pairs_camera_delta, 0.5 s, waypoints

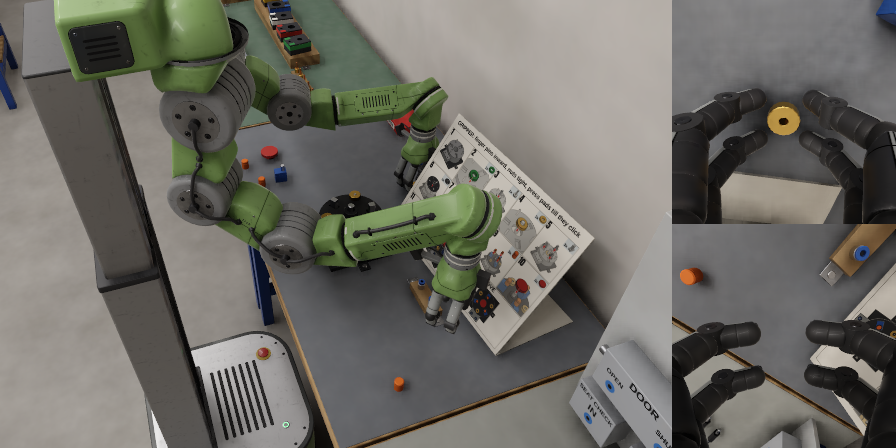R 208 163 1104, 0 72 70, 50 -61 62, 29, tips 18 -23 130, 18 23 131, -18 23 131, -18 -23 130. L 204 -101 1526, 0 72 70, 83 -39 40, 26, tips 18 21 147, 18 -21 147, -18 -21 146, -18 21 147. Base. Camera 1012, -1 -72 -70

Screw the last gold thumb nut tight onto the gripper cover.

R: position x=+0 y=+0 z=+0 grip=-1 thumb thumb_x=+0 thumb_y=+0 thumb_z=+0 index index_x=+0 index_y=+0 index_z=+0 middle middle_x=+0 middle_y=+0 middle_z=-1 ring ring_x=+0 ring_y=+0 ring_z=+0 | L: position x=+0 y=+0 z=+0 grip=-14 thumb thumb_x=+0 thumb_y=-8 thumb_z=+0 index index_x=+0 index_y=+8 index_z=+0 middle middle_x=+0 middle_y=+8 middle_z=+0 ring ring_x=+0 ring_y=-8 ring_z=+0 | base forward=+0 left=+0 turn_left=+0.0
